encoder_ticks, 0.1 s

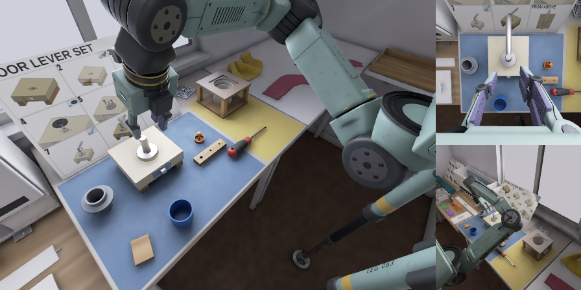R joints 18 115 -71 108 100 -100 -87, 617 286 207, 34 0 -94, -1 -100 0, 44. Torso joints 567. Base. Camera 302 421 504, 44 -50 -75, -72 -69 4
2255,3359,1237,3274,3187,909,1063,44,567,0,0,2048

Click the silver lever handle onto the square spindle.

done
